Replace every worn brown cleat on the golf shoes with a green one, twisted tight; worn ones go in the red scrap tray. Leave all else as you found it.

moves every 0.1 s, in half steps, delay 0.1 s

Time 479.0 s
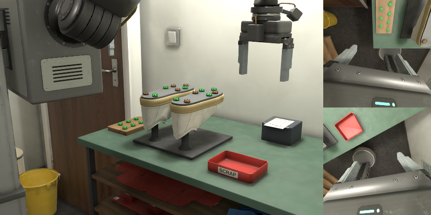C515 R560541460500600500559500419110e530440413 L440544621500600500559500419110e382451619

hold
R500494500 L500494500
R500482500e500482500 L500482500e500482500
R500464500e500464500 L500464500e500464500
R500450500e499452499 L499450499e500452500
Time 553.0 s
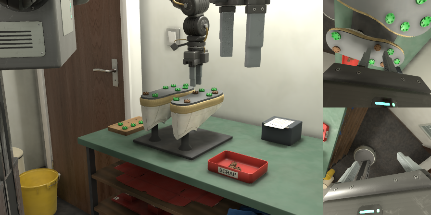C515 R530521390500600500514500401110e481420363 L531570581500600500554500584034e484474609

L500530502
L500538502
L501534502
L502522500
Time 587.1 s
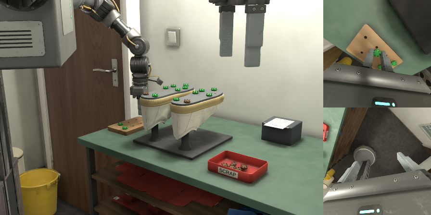C515 R530521390500600500514500401110e481420363 L476609631500600500484500401021e434495636

L537388474
L545392470e512464501
L554400464e534464496
L562408458
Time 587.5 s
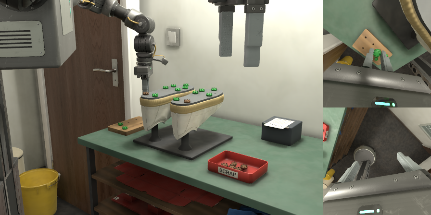C515 R530521390500600500514500401110e481420363 L483587626500600500484500401021e431488637

L572420450
L582432442e584466476
L592452438e599458467
L596468437
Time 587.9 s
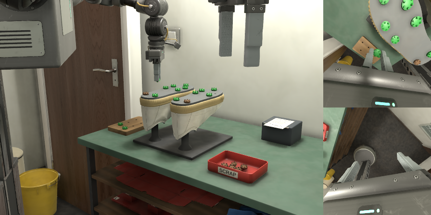C515 R530521390500600500514500401110e481420363 L497571616500600500484500401021e443481634

L599484434
L598498432
L598506432
L599506432
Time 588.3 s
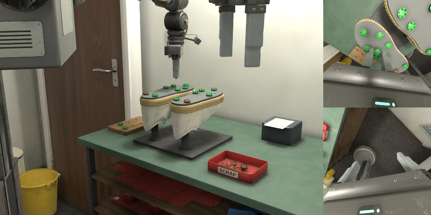C515 R530521390500600500514500401110e481420363 L516567603499600500484500401021e464477625

L599508432
L599504432e591502418
L592504437e581498417
L582500444
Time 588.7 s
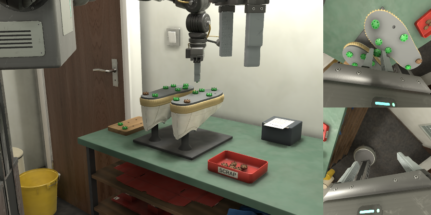C515 R530520390500600500514500401110e481419363 L536568590499600500484500401021e483478610

L560500459
L537498474
L517500490
hold
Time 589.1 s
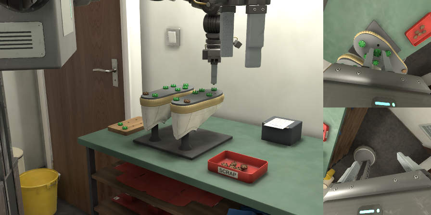C515 R530521390500600500514500401110e480420363 L549568581499600500484500401021e494478597

hold
hold
hold
L500518498
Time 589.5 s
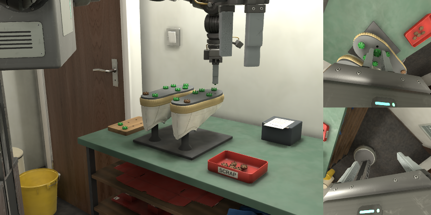C515 R530520390500600500514500401110e480420363 L550568581500600500484500401021e495478596

L500534500
L498540500
L500534502
L500526502
